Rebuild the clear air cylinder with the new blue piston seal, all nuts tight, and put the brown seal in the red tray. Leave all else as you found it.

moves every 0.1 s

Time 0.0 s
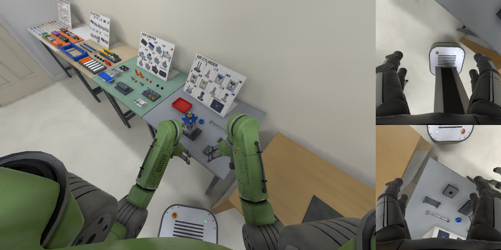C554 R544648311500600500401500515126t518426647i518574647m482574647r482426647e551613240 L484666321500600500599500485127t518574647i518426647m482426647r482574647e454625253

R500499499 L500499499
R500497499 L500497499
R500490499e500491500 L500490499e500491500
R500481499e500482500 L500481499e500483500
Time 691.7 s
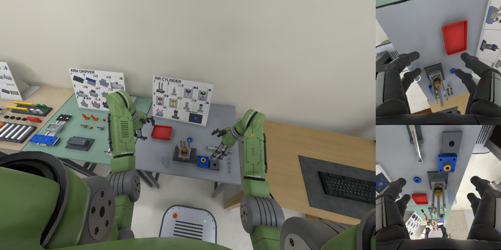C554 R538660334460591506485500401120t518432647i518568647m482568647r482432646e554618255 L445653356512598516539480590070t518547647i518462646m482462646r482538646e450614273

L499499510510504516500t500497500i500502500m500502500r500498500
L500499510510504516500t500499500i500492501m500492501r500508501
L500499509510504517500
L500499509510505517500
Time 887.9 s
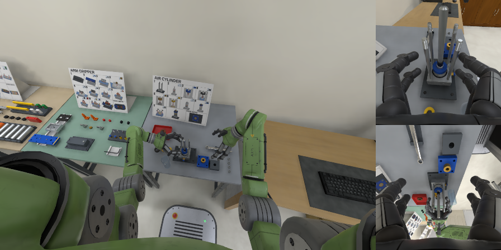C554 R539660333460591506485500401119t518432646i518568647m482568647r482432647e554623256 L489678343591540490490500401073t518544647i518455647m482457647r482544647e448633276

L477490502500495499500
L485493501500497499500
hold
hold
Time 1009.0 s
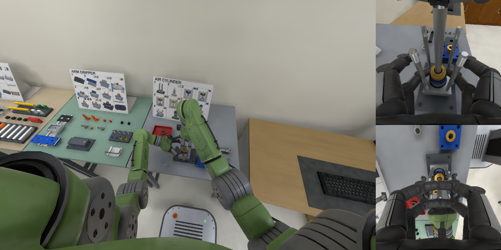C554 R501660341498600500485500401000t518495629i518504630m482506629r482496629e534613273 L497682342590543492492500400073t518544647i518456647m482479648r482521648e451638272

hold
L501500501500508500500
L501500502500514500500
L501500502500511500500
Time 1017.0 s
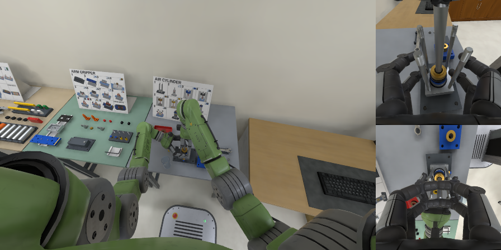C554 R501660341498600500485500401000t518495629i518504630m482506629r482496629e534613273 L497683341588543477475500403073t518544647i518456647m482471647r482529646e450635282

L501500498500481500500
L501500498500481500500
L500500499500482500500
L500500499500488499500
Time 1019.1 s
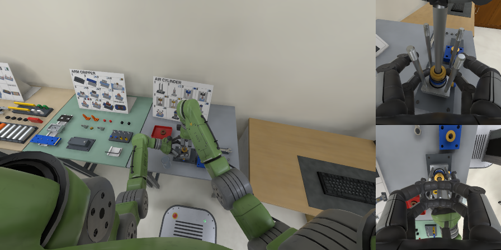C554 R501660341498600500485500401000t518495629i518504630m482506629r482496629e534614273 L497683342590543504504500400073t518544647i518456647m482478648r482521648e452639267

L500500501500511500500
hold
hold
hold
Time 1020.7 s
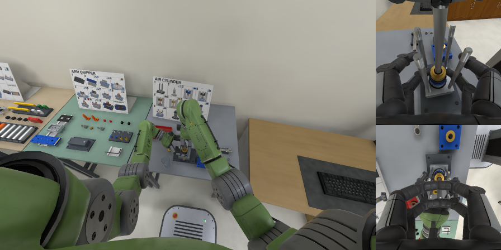C554 R501661341498600500485500401000t518495629i518504630m482506629r482496629e534614273 L497683341585542468465500406073t518544647i518456647m482478648r482522648e450632288

L500500501m500510497r500490496
Lm500514495r500486495
Lm500496499r500503498
Lm500490499r500509498
Lm500487499r500512499
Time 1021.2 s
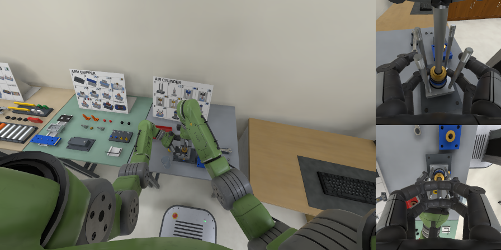C554 R501660341498600500485500401000t518495629i518504630m482506629r482496629e534613273 L497683341585543468465500406073t518544647i518456647m482476647r482525646e450632288

Lm500489501r500513501
Lm500498501r500503501
Lm500503501r500497501
Lm500504500
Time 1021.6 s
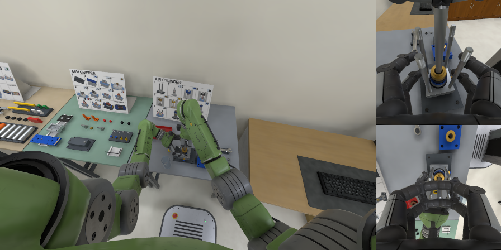C554 R501660341498600500485500401000t518495629i518504630m482506629r482496629e534613273 L497683341585542468465500406073t518544647i518456647m482467647r482534646e451632288

Lr500496500
hold
hold
L500500499500492500500
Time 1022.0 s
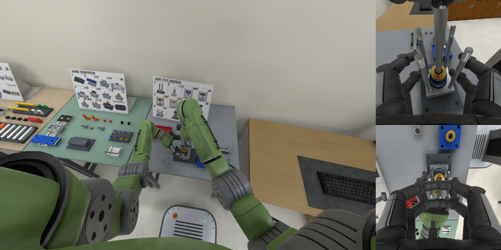C554 R501660341498600500485500401000t518495629i518504630m482506629r482496629e534613273 L497682342585543469465500406073t518544647i518456647m482470647r482530647e451632288

L500500498500484500500
L499500497500481500500
L499500498500481500500
L500500499500480500500
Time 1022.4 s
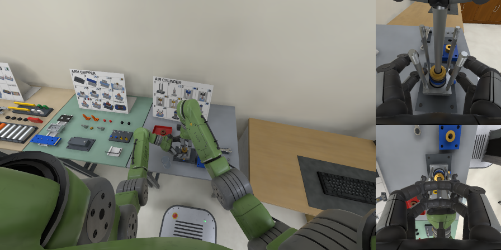C554 R501660341498600500485500401000t518495629i518504630m482506629r482496629e534614273 L497683342590543492492500400073t518544647i518456647m482470647r482530647e451637274

L501500499500481500500
L500500499500488499500
hold
hold
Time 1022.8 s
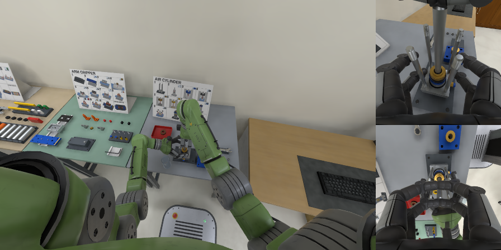C554 R501661342498600500485500401000t518495629i518504630m482506629r482496629e534613274 L497682342590543505506500400073t518544647i518456647m482470647r482530647e452639264

hold
Lm500512499r500488500
hold
hold
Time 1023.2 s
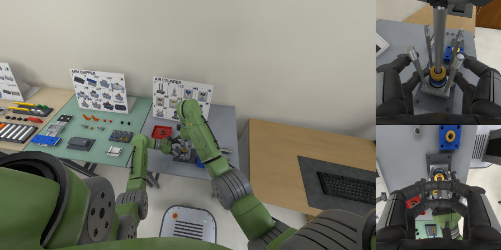C554 R501660341498600500485500401000t518495629i518504630m482506629r482496629e534613273 L497682342590542505506500400073t518544647i518456647m482476647r482522647e452639264

Lm500511499r500494500
Lm500514498r500491498
Lm500514498r500487497
Lr500484495
Lr500481494
Lr500480493
hold
Lr500480493
hold
L501501500500501500500
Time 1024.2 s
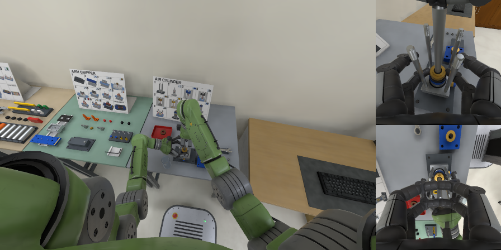C554 R501660341498600500485500401000t518495629i518504630m482506629r482496629e534613273 L497682342590542505506500400073t518544647i518456647m482477648r482521648e452639264

L501501501500507500500
L501500501500513500500
L500500501500511500500
hold
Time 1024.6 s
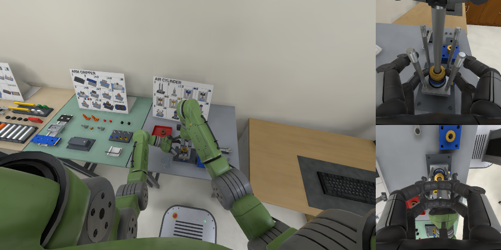C554 R501660341498600500485500401000t518495629i518504630m482506629r482496629e534613273 L497682341590542493493500400073t518544647i518456647m482477649r482520647e451637272

L501500501
hold
L501500501500501500500
L501500502500508500500
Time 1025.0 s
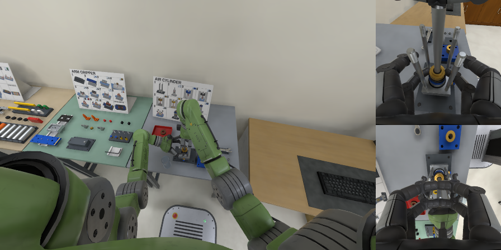C554 R501660342498600500485500401000t518495629i518504630m482506629r482496629e534614273 L497682341590543493492500400073t518544647i518456647m482477649r482519647e451637272

L501500502500514500500
L501500502500511500500
hold
hold
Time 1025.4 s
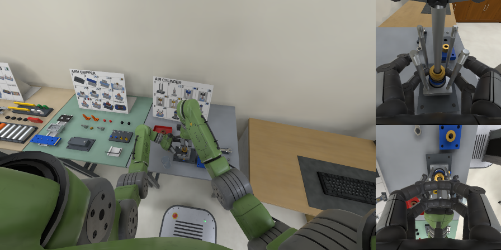C554 R501660341498600500485500401000t518495629i518504630m482506629r482496629e534613273 L497683341588542480479499402073t518544647i518456647m482477649r482520647e451635280

L501500502500508500500
L501500503500515500500
L501500503500512500500
L501500502
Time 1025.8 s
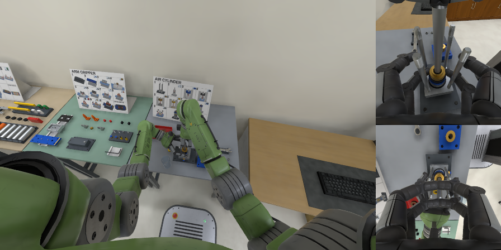C554 R501661342498600501485500401000t518495629i518504630m482506629r482496629e534613274 L497682341585542469467499406073t518544647i518456647m482477649r482520647e451632288

Lr500497499
Lr500495498
Lm500494500r500506499
Lm500488500r500511499
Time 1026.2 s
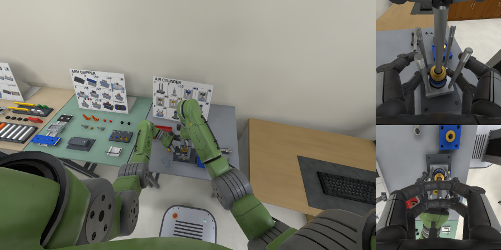C554 R501660341498600500485500401000t518495629i518504630m482506629r482496629e534613273 L497682341585543469466500406073t518544647i518456647m482478648r482523647e450632288

Lm500485500r500512499
Lm500491500r500510500
Lm500500499r500501500
Lm500504498r500497500
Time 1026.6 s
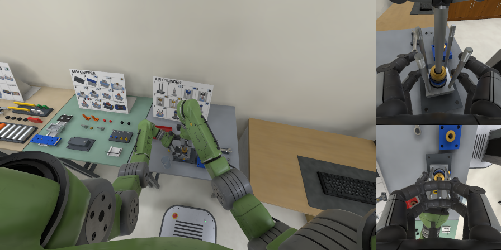C554 R501660341498600500485500401000t518495629i518504630m482506629r482496629e534613273 L497682341585543468465499406073t518544647i518456647m482466648r482534647e451632288

Lm500505498r500495500
Lm500503499
hold
hold
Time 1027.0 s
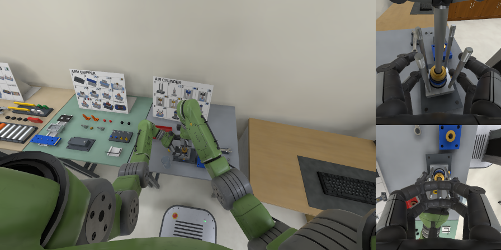C554 R501660341498600500485500401000t518495629i518504630m482506629r482496629e534613273 L497682341585543468465499406073t518544647i518456647m482470647r482530647e450632288

L500500499500493500500
L500500499500485500500
L500500497500481500500
L500500497500480500500
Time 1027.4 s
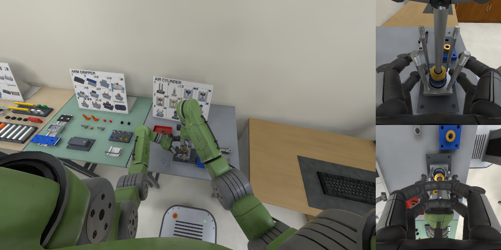C554 R501660341498600500485500401000t518495629i518504630m482506629r482496629e534613273 L497682341589543486485499401073t518544647i518456647m482471647r482530647e451635278

L500500498500480500500
L500500499500482500500
L501500500501488500500
hold
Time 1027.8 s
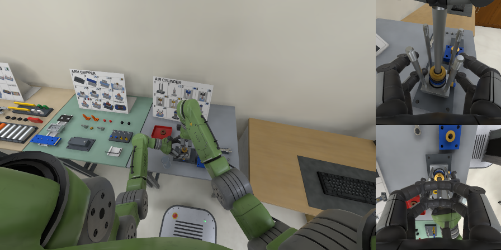C554 R501661341498600500485500401000t518495629i518504630m482506629r482496629e534613273 L497682342590543505506500400073t518544647i518456647m482471647r482530647e452638265

L500500500500499499500
hold
hold
Lm500510500r500492500
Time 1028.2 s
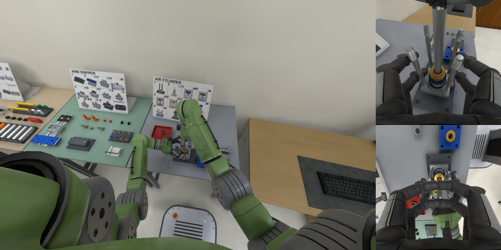C554 R501660341498600500485500401000t518495629i518504630m482506629r482496629e534613273 L497682342590543505506500400073t518544647i518456647m482471647r482529647e452638264

Lm500511500r500488500
Lm500510500
Lm500512499r500494500
Lm500515498r500492499
Lr500489498
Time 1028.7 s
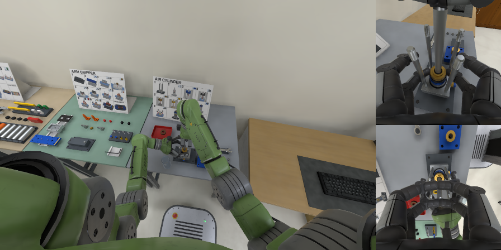C554 R501660341498600500485500401000t518495629i518504630m482506629r482496629e534613273 L497682342590543505506500400073t518544647i518456647m482477648r482522648e452638264

Lm500514497r500485496
Lr500481494
L501501499r500480493
hold
Lr500480493
hold
L501501500500501500500
L501501500500508500500e498502514
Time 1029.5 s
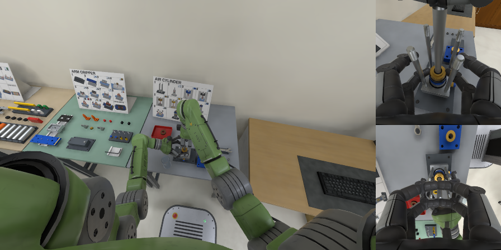C554 R501660341498600500485500401000t518495629i518504630m482506629r482496629e534613273 L497682342590543505506500400073t518544647i518456647m482477648r482521648e452638265

L501501501500514500500
L500500501500511500500
hold
hold
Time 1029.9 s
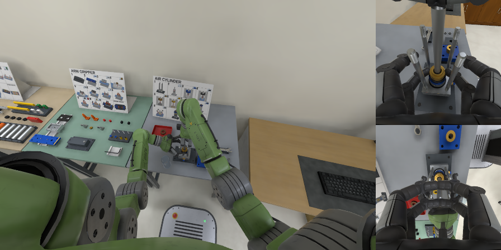C554 R501659341498600500485500401000t518495629i518504630m482506629r482496629e534613273 L497681341590543492492500400073t518544647i518456647m482477649r482520648e451637271

hold
L501501501500508500500
L501501502500514500500
L501500503500512500500
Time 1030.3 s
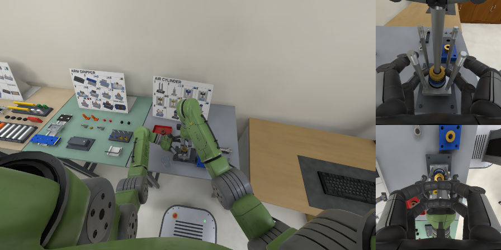C554 R501660342498600501485500401000t518495629i518504630m482506629r482496629e534613274 L497681341589543484482500402073t518544647i518456647m482476649r482519647e451636278

hold
hold
hold
L501501501500508500500
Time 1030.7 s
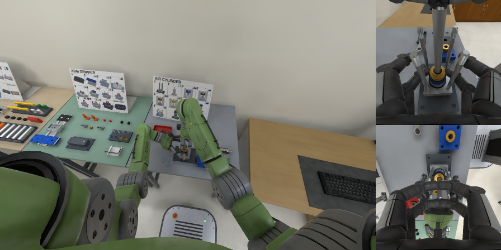C554 R501659342498600500485500401000t518495629i518504630m482506629r482496629e534613274 L497681341588543480478500402073t518544647i518456647m482477649r482520648e451635280

L501501502500514500500
Rt500518485i500473475r500527477 L501500502500511500500
Rm500473478 Lr500499499
hold
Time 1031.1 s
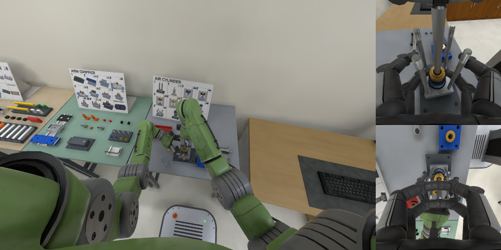C554 R501660341498600500485500401000t518496629i518502629m482505628r482498628e534613273 L498682341585542469466499406073t518544647i518456647m482479649r482519647e451632287

Lr500498498
L499500501500501500500m500492500r500507499
Lm500486500r500511499
Lm500486500r500513499
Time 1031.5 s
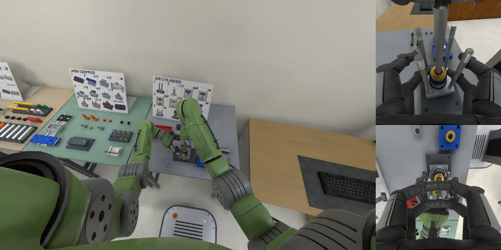C554 R501660341498600500485500401000t518496629i518502629m482505628r482498628e534613273 L498681341585542468465500406073t518544647i518456647m482475649r482526646e451632288

Lr500509500
Lm500500499r500501501
Lm500503499r500496501
hold
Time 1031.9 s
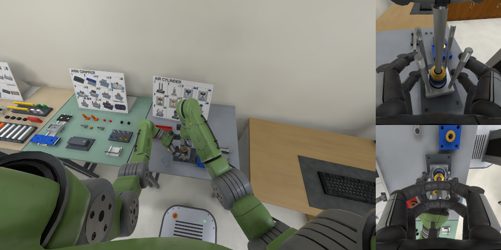C554 R501660341498600500485500401000t518496629i518502629m482505628r482498628e534613273 L498681341585542468465500406073t518544647i518456647m482468648r482533647e451632288

Lm500502499
hold
Lm500501499
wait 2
L500500499500493500500
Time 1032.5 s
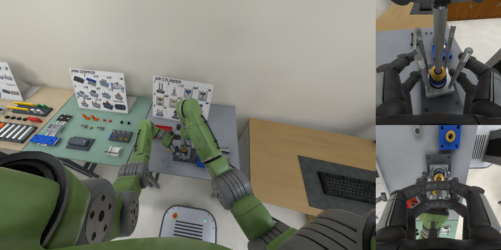C554 R501660341498600500485500401000t518496629i518502629m482505628r482498628e534613273 L498681341585542468465500406073t518544647i518456647m482471647r482530647e451632288

L499500499500485500500
L499500498500481500500
L500499498500480500500
L500500498500480500500
